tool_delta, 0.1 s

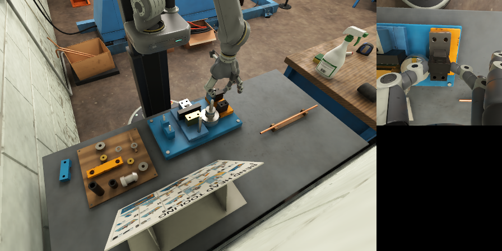R 151 599 627, -2 100 3, 89 0 45, 37, tips 0 -31 175, 30 106 172, 0 29 177, -30 95 177. Base. Camera 729, 2 81 59, 100 -2 0

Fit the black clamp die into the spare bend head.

R499501513500500500485t500526490i500502499m500461482r500500500 B500500500
